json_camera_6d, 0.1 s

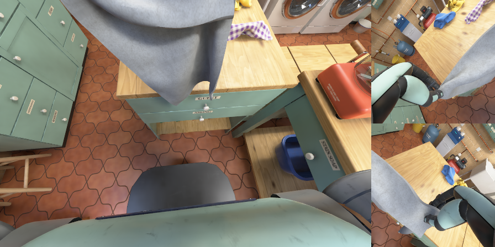R 46 -198 158, 0 55 83, -10 -83 55, 2, tips 12 34 103, 19 47 105, 4 49 105. L -162 -182 144, 0 56 83, 10 82 -56, 0, tips 15 -35 103, 17 -48 105, 3 -47 105. Base. Head -6 54. Camera 1220, 3 -34 -94
{"right": {"position": [0.046, -0.198, 0.158], "rotation": [-0.995, 0.082, -0.054, -0.099, -0.828, 0.552], "gripper": 0.002, "thumb": [0.012, 0.034, 0.103], "index": [0.019, 0.047, 0.105], "middle": [0.004, 0.049, 0.105]}, "left": {"position": [-0.162, -0.182, 0.144], "rotation": [0.995, -0.082, 0.060, 0.101, 0.825, -0.556], "gripper": 0.000, "thumb": [0.015, -0.035, 0.103], "index": [0.017, -0.048, 0.105], "middle": [0.003, -0.047, 0.105]}, "base": [0.000, 0.000, 0.000], "head": [-0.100, 0.949]}

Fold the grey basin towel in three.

{"right": {"position": [0.046, -0.198, 0.158], "rotation": [-0.995, 0.082, -0.054, -0.098, -0.828, 0.553], "gripper": 0.000, "thumb": [0.016, 0.055, 0.093], "index": [0.017, 0.033, 0.099], "middle": [0.004, 0.039, 0.101]}, "left": {"position": [-0.162, -0.182, 0.143], "rotation": [0.995, -0.081, 0.059, 0.101, 0.825, -0.557], "gripper": 0.000, "thumb": [0.016, -0.054, 0.094], "index": [0.016, -0.031, 0.098], "middle": [0.004, -0.039, 0.101]}, "base": [0.000, 0.000, 0.000], "head": [-0.100, 0.948]}
